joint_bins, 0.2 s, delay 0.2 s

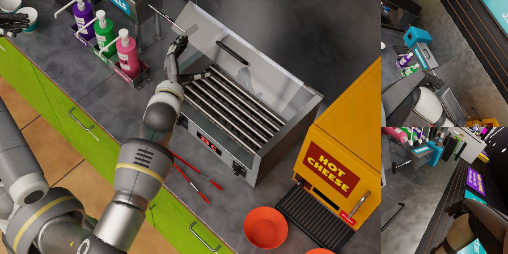R joints 8 136 24 106 -32 6 92, 591 -218 1497, 98 -13 -15, 15 98 12, 81, tips 13 -10 103, 18 89 104, 3 90 105, -11 90 102, -24 88 86. L joints 141 55 -47 126 -86 103 -11, 346 146 1528, 66 -75 -9, -66 -63 41, 81, tips 13 10 103, 18 -89 104, 3 -89 105, -11 -90 102, -24 -88 86. Torso joints 260. Camera 70 -737 2446, 35 36 -87, 70 -71 -1

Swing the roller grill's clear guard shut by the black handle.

112 134 131 120 143 103 173 255 128 128 128 128 128 128 128 128 128 128 128 128 128 128 128 129 128 129 127 129 129 128 255 128 128 128 128 128 128 128 128 128 128 128 128 128 128 128 127
